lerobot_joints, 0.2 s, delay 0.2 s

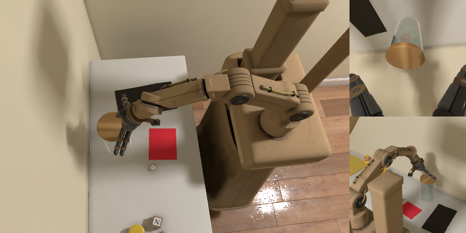R joints 91 53 61 -24 46 -89, 22 -510 1002, -14 -46 -88, 99 -13 -9, 106, tips 0 -93 100, 10 93 101, -10 93 101. Torso joints 505. Camera 374 -426 1835, -40 10 -91, 11 99 6
{"j1.pos": 90.7, "j2.pos": 53.1, "j3.pos": 60.5, "j4.pos": -24.2, "j5.pos": 45.9, "j6.pos": -88.8, "grip.pos": 100, "thumb_x.pos": 0.0, "thumb_y.pos": -93.1, "thumb_z.pos": 99.6, "index_x.pos": 9.7, "index_y.pos": 93.3, "index_z.pos": 101.1, "middle_x.pos": -9.7, "middle_y.pos": 93.3, "middle_z.pos": 101.0, "t1.pos": 505.0}

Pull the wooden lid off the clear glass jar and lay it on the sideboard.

{"j1.pos": 91.0, "j2.pos": 55.0, "j3.pos": 58.9, "j4.pos": -23.9, "j5.pos": 45.5, "j6.pos": -88.8, "grip.pos": 100, "thumb_x.pos": 0.0, "thumb_y.pos": -92.1, "thumb_z.pos": 100.6, "index_x.pos": 9.7, "index_y.pos": 92.3, "index_z.pos": 102.1, "middle_x.pos": -9.7, "middle_y.pos": 92.3, "middle_z.pos": 102.0, "t1.pos": 505.0}
